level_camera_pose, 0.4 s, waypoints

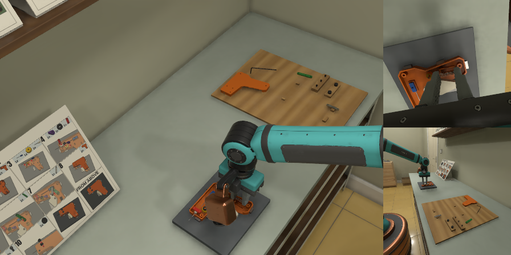R 96 1008 687, 1 100 -1, 79 -1 -61, 25. Camera 1060, -3 73 69, 100 4 0
R524752422501600499579499439025

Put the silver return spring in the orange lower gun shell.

R524754422508599493578490439023
